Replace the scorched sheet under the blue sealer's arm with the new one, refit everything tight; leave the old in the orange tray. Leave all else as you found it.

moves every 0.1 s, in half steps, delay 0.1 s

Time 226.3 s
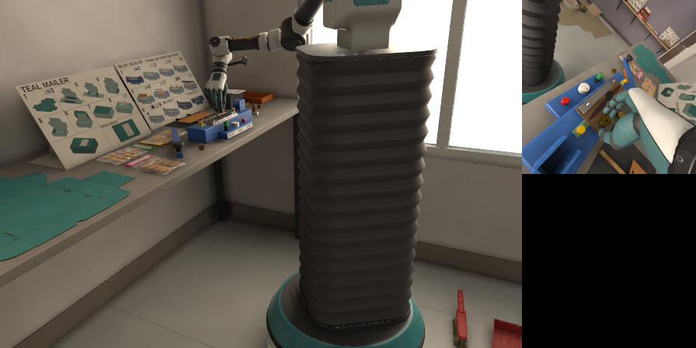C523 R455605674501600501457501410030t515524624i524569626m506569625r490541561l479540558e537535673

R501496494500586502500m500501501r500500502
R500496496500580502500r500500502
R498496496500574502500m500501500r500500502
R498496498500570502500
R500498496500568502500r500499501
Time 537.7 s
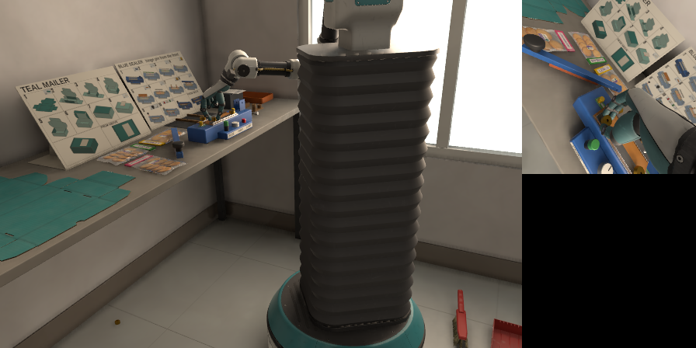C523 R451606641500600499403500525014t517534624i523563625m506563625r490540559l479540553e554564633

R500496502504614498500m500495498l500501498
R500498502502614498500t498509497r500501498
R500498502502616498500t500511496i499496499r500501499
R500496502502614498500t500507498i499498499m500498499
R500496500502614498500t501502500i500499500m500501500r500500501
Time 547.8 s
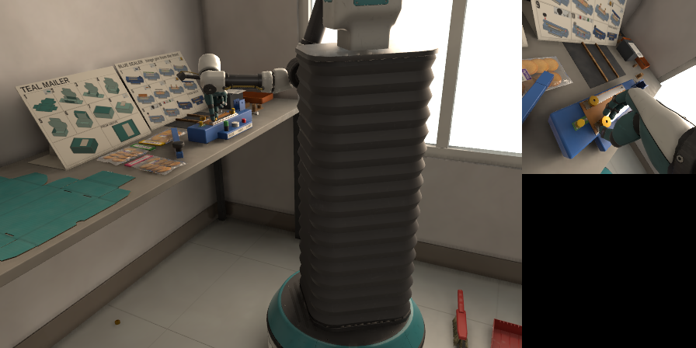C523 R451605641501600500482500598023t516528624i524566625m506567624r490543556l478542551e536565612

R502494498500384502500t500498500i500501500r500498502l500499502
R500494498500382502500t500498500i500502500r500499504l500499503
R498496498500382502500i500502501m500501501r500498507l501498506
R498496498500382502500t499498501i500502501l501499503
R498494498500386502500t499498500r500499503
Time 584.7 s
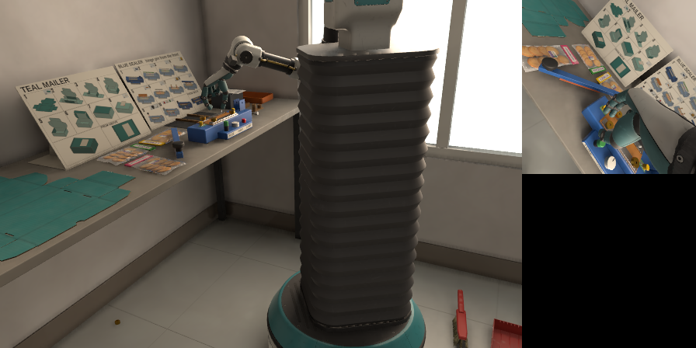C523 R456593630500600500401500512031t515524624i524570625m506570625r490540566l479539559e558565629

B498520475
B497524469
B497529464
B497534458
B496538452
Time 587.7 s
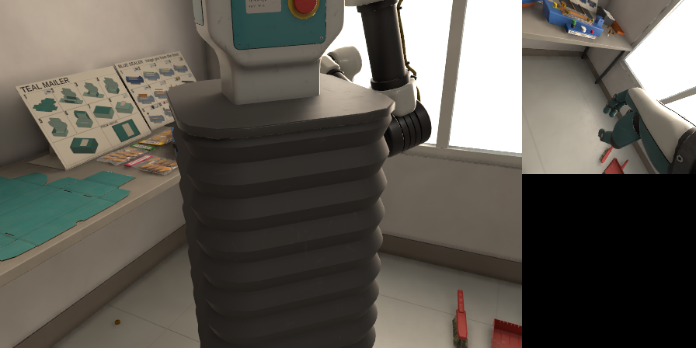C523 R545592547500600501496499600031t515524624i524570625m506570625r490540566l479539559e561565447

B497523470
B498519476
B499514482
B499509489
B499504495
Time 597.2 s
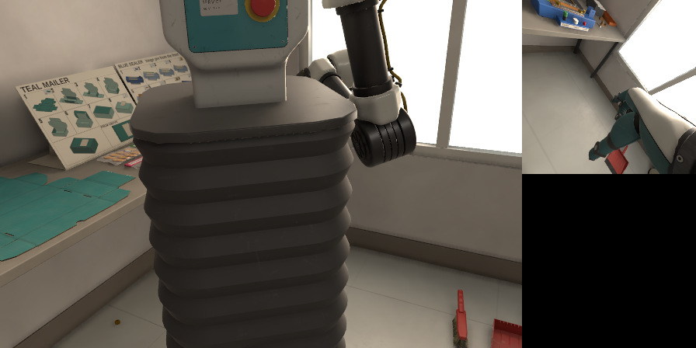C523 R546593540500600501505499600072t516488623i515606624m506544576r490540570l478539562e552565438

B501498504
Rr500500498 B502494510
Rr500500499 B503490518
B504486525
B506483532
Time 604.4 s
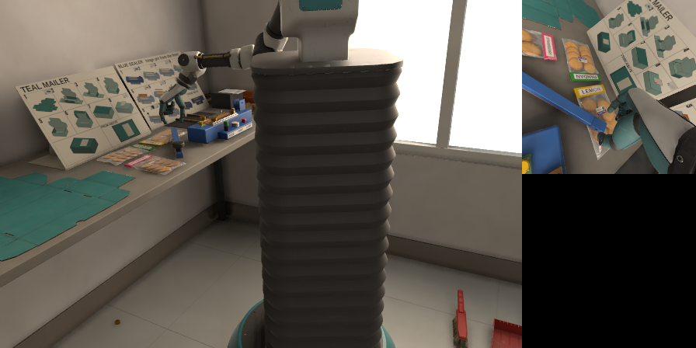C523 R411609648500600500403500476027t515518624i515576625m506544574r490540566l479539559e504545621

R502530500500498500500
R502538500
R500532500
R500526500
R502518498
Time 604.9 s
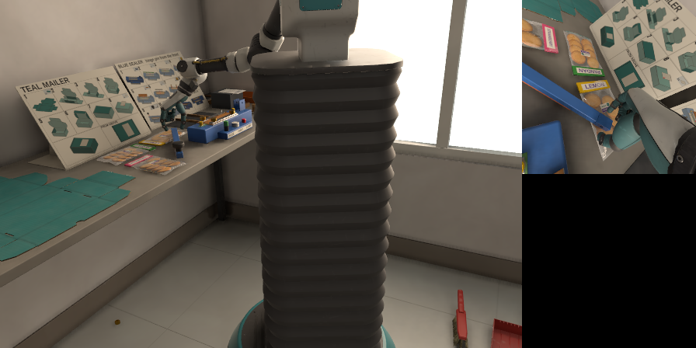C523 R410617649500600500403500475027t515518624i515576625m506544574r490540566l479539559e500546618

R502508498
hold
hold
Rt500505500i500496500
hold
Rt500505500i500496500
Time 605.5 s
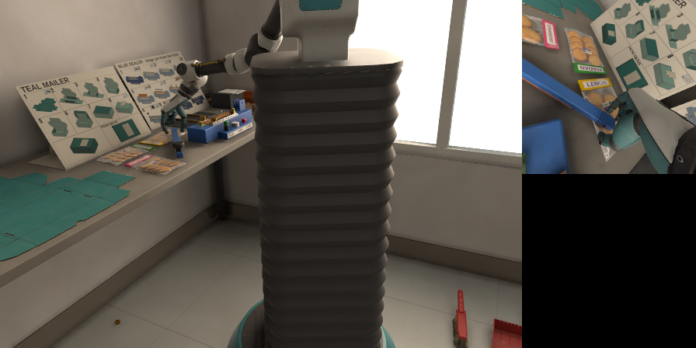C523 R410619649500600500403500475023t515521624i515574625m506544574r490540566l479539559e498546617

Rt500504500i500496500
Rt500503500i500496500
Rt500503500i500496500
Rt500503500i500496500
Rt500504500i500496500
Ri500496500
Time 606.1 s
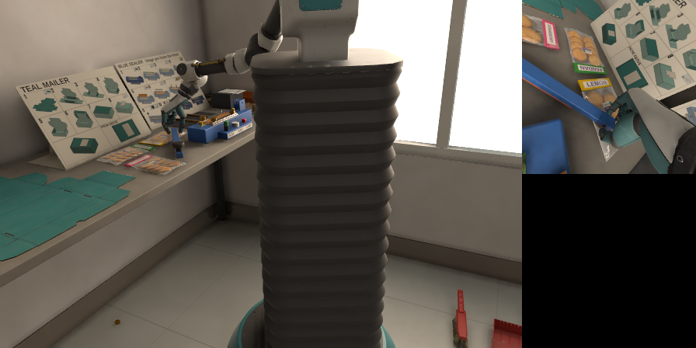C523 R410619649500600500403500475014t515527624i516567625m506544574r490540566l479539559e498546617

Rt500504500i500496500
Rt500504500i500496500
Rt500504500i500496500
Rt500504500i500501500
Rt500504499i500495499r500500499
Rt501511496i502487496m500500497r500500497l500500498
Rt502518493i503479492l501500497
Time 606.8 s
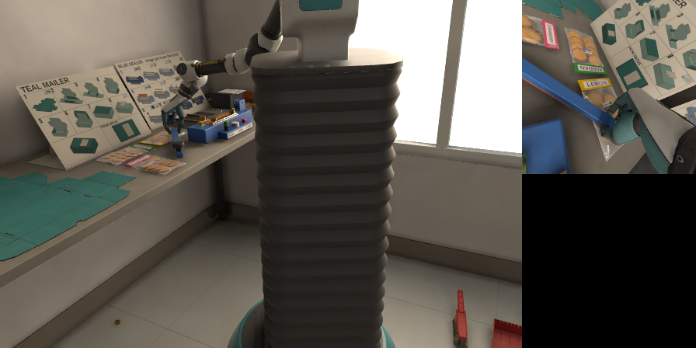C523 R410619649500600500403500475007t515532624i516564626m506544574r490540565l478539559e498546617

Rt501519493i503479492m500500497r500500497
Rt501519493m500500497r500500497l501501497
Rt501520493m500500497r500500497
R502492498m500500497r500500497l500500498
R502488498m500500497r500500497l500500498
R502484498
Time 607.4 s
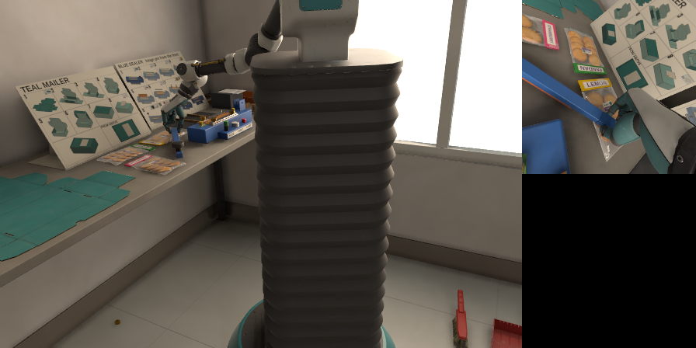C523 R410619649500600500403500475006t515532624i515562625m506544569r490540560l479540555e498546617

R500482500m500500497r500501497l500501498
R500482504
R499482508m500500497l500501498
R497482514
R496482518m500501498r500501499l500501499
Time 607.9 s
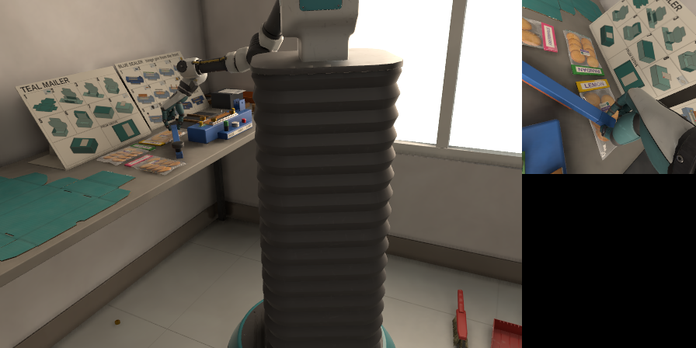C523 R410616650500600500403500475006t515532624i515562625m507544565r490541557l478541552e498545619

R496482522
R496482522
R494480522r499502499
R496478518
R499472510
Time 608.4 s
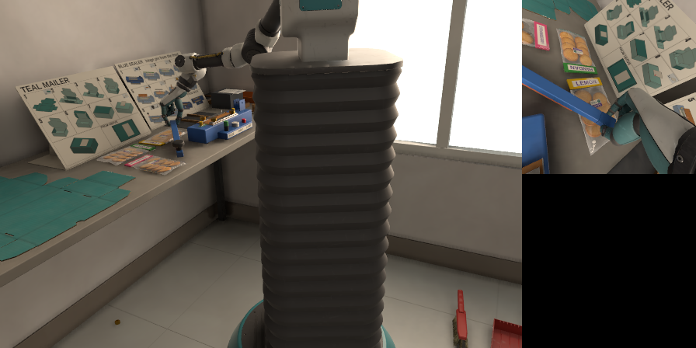C523 R408612656500600500403500475006t515532624i515562625m507545563r490543556l478542551e494541620

R502470502
R502468496
R505468492
R505468490
R505468488
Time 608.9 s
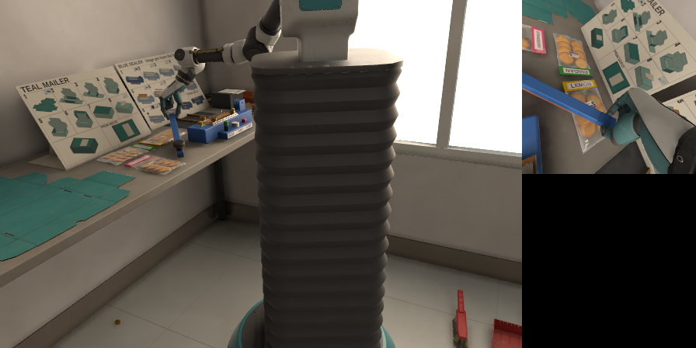C523 R408606657500600500403500475006t515532624i515562625m507545563r490543556l478542551e498541623

R503470488
R503470488
R505468488
R505468488
R505470488
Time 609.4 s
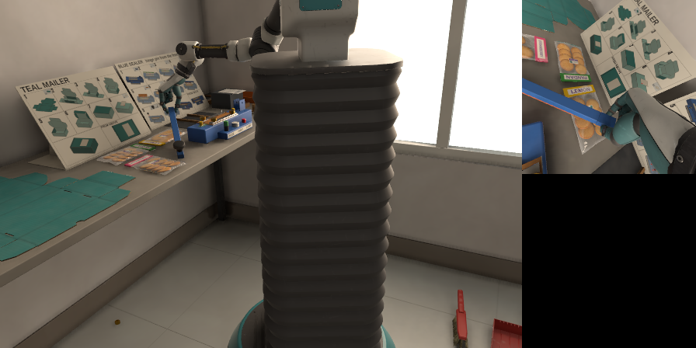C523 R409599654500600500403500475006t515532624i515562625m507545563r490543556l478542551e503541625

R503470488
R503468488
R505470486
R505472486
R505476488
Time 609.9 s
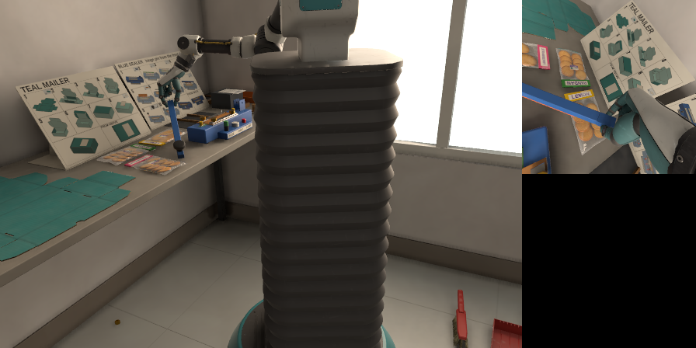C523 R410593652500600500403500475006t515532624i515562625m507545563r490543556l478542551e506540628

R503482492
R503490494
hold
hold
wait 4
R503480490
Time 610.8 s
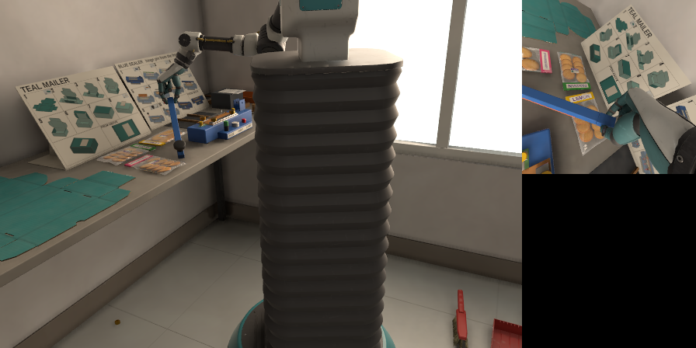C523 R410591651500600500403500475006t515532624i515562625m507545563r490543556l478542551e507539628

R506464480
R506454474
R508456475
R509456473
R509458471
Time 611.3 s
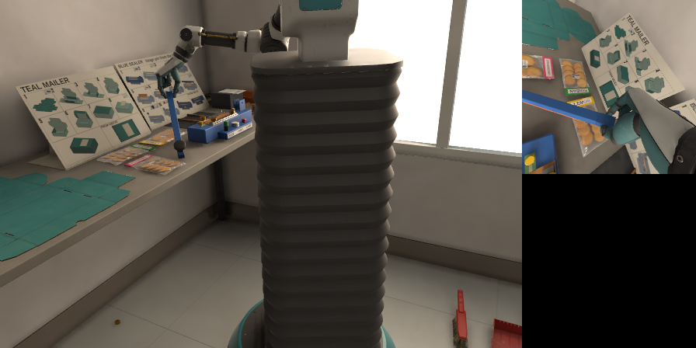C523 R411583646500600500403500475006t515532624i515562625m507545563r490543556l478542551e512537632

R509458469
R509460467
R509460467
R511462467
R511462465
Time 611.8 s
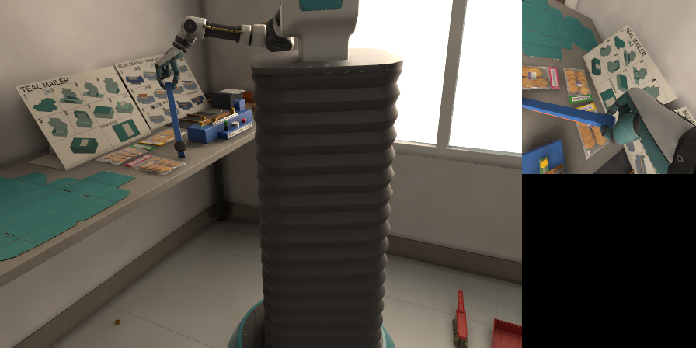C523 R413574639500600500403500475006t515532624i515562625m507545563r490543556l478542551e515534635

R509464463
R509466463
R509466463
R510468461
R512468459
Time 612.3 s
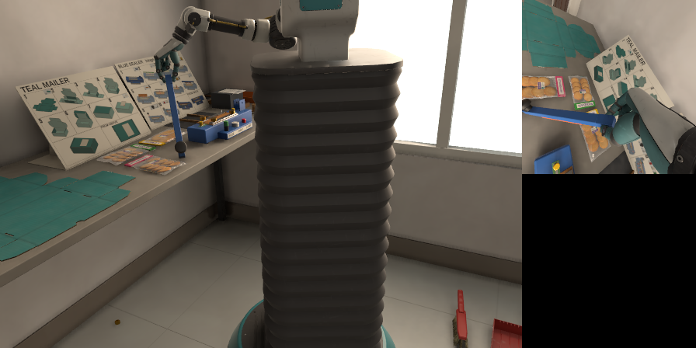C523 R415566630500600500403500475006t515532624i515562625m507545563r490543556l478542551e518532637

R512470457
R512470457
R510472457
R510474457
R510474455
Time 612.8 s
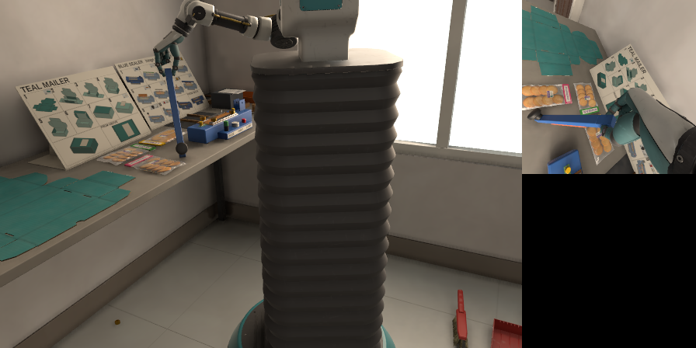C523 R418559620500600500403500475006t515532624i515562625m507545563r490543556l478542551e518533637

R510476455
R510478455
R510480453
R510480453
R510482453
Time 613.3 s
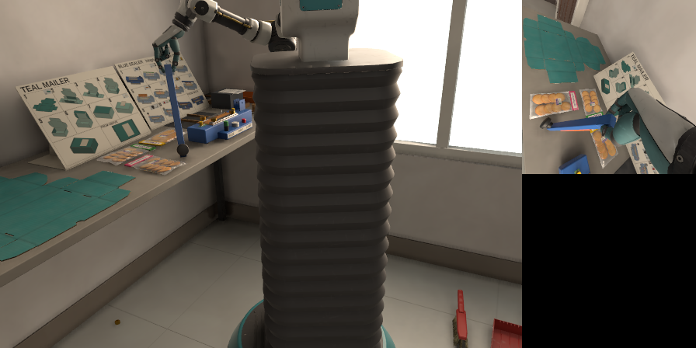C523 R421555609500600500403500475006t514532624i515562625m507545563r490543556l478542551e515540630

R510484453
R513486451
R513486449
R513486451t504520493i503481493
R509482463
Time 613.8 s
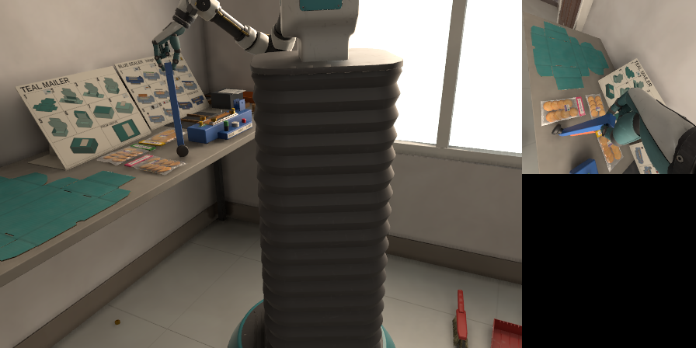C523 R424552598500600500403500475006t514532624i515562625m507545563r490543556l478542551e510551616

R506478474
R503476486
R501474492
R500472496
R498472496
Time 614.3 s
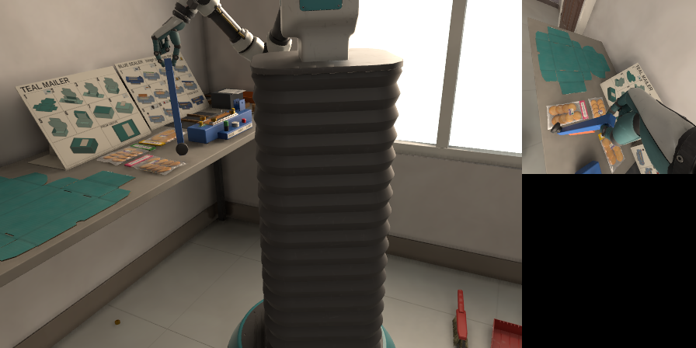C523 R425547594500600500403500475006t515532624i515562625m507545563r490543556l478542551e505552612

R500472496
R501476494
R500482496
hold
hold
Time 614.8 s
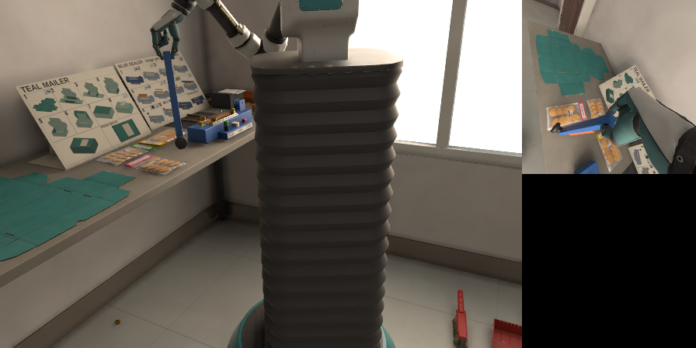C523 R425542593500600500403500475006t515532624i515562625m507545563r490543556l478542551e502550613

hold
hold
hold
R499498494
hold
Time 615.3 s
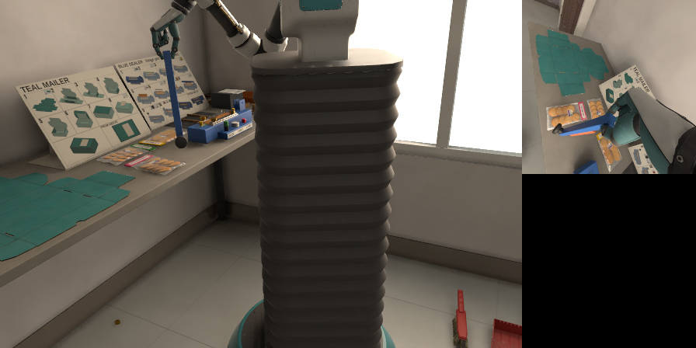C523 R425542594500600500403500475006t515532624i515562625m507545563r490543556l478542551e502550613

hold
hold
hold
hold
hold
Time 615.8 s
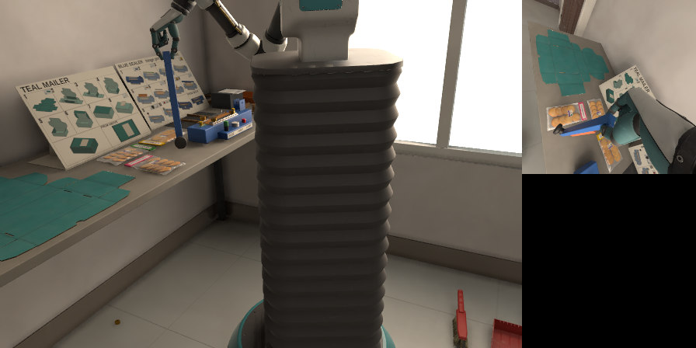C523 R424543593500600500403500475006t515532624i515562625m507545563r490543556l478542551e502551612

B499501500
B498505499
B496510498
B493516496
B490521495
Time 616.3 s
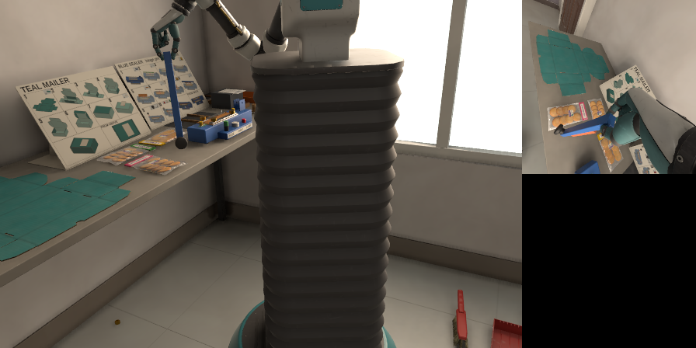C523 R426543591500600500403500476006t515532624i515562625m507545563r490543556l478542551e504551608

B488526494
B486531493
B484535492
R500496496 B482539491
B481543490
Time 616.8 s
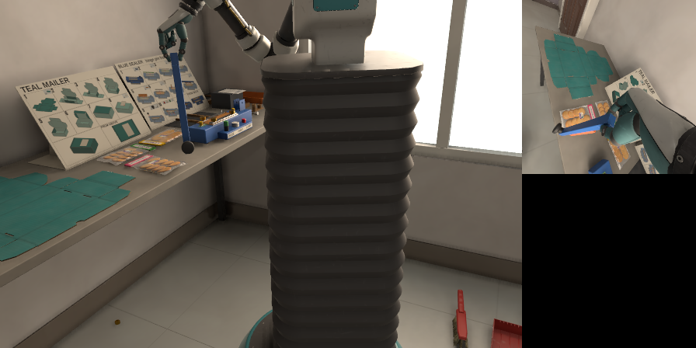C523 R435543577500600500402500478006t515532624i515562625m507545563r490543556l478542551e514551591

B480546490
B479548489
B478550488
B477552488
B476554488
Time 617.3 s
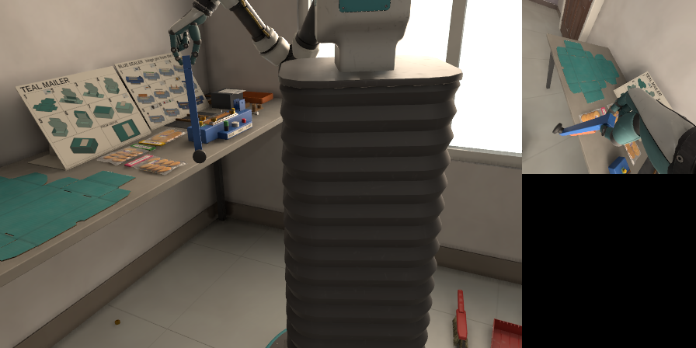C523 R448543554500600500402500482006t515532624i515562625m507545563r490543556l478542551e528551564

B476554488
B476554488
B476553488
B477552488
B477551488
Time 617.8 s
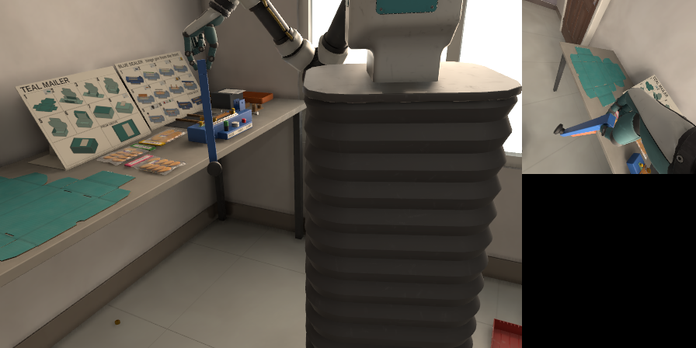C523 R462542528500600500401500487006t515532624i515562625m507545563r490543556l478542551e543551535

B478549489
B480545490
B481542490
B483538491
B485535492
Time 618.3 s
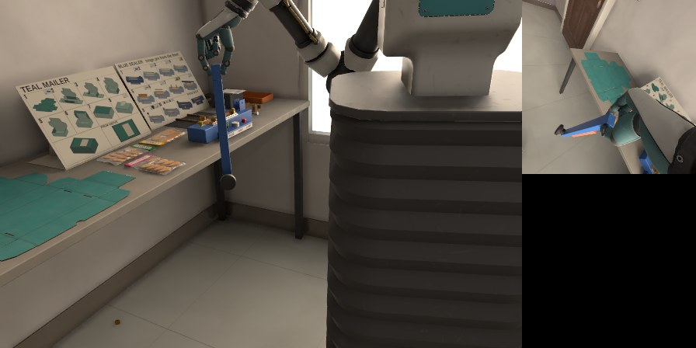C523 R473542505500600500400500491006t515532624i515562625m507545563r490543556l478542551e554551510

B486531493
B488525494
B491520496
B493515497
B496510498
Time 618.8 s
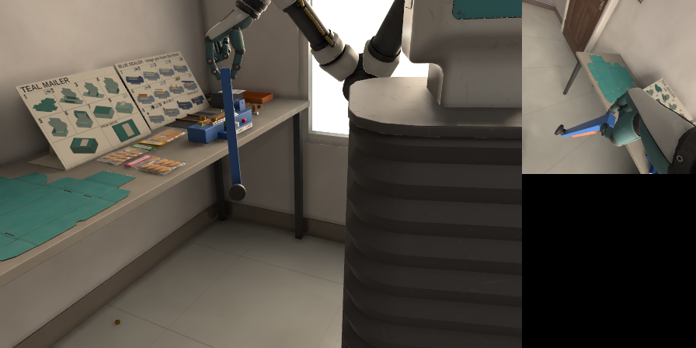C523 R479542491500600500400500493006t515532624i515562625m507545563r490543556l478542551e559550497

B498505499
hold
hold
hold
hold
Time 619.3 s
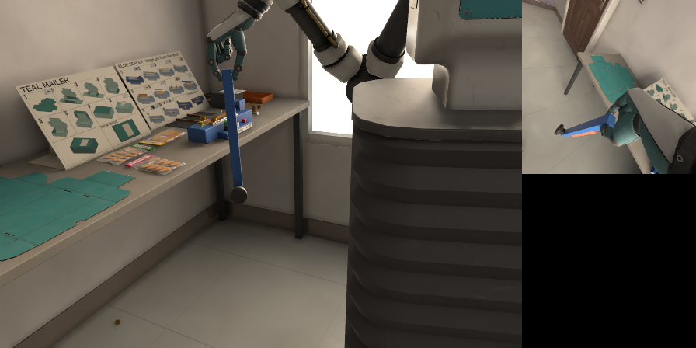C523 R480543490500600500400500493006t515532624i515562625m507545563r490543556l478542551e559551495

Rt501520493
hold
hold
hold
R500512502500506500500
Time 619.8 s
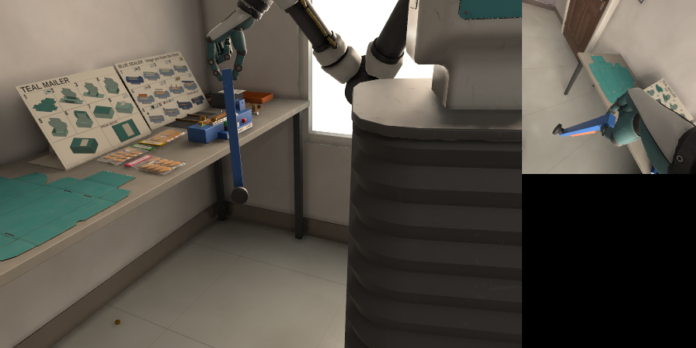C523 R480543490500600500400500493006t514532624i515562625m507545563r490543556l478542551e559551495

R500530504500512500500t504529487i505473488
R501546508500518500500t505532485i506470486
R501552510500520500500i506469486
R501554512500522500500
R499554512500522500500i506469485
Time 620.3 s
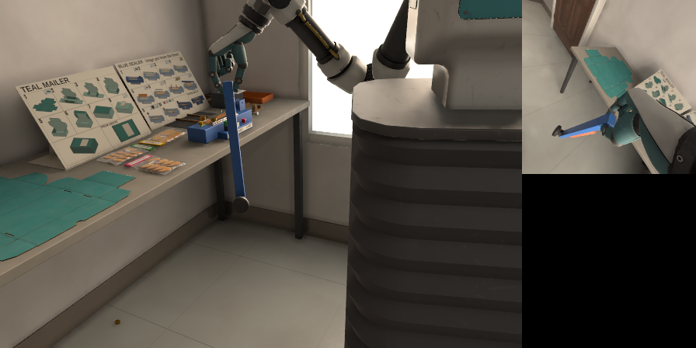C523 R480553492500600500400500506005t515533623i515562625m507545563r490543556l478542551e565557487

R499554512502522500500
R499554512502522500500
R499554512502522500500
R499552512500522500500
R499552512500522500500
